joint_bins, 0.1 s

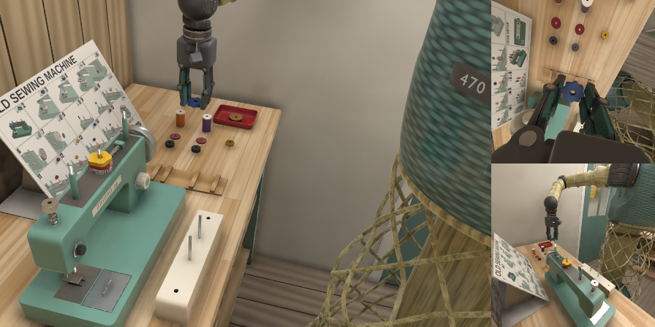R joints 89 121 64 131 72 69 -37, 275 -617 208, 0 0 -100, -77 64 0, 38. Torso joints 843. Base. Camera 634 264 694, -41 -70 -58, -89 45 9

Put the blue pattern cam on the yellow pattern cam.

131 123 134 128 133 135 131 73 128 128 128 128
